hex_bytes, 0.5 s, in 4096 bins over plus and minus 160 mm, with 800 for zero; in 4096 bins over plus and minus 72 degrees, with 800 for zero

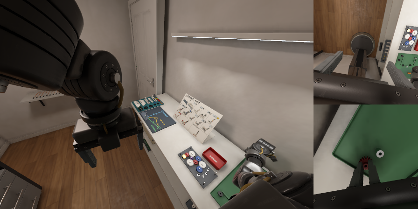R 644 771 374, 0 100 0, -16 0 -99, 13. L -102 262 157, 0 100 0, 92 0 39, 110. Base. Head -23 34. Camera 799, 0 57 82, 100 0 0

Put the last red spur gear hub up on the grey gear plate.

7D281061E800800800FFF800800800800800800000800800800800800
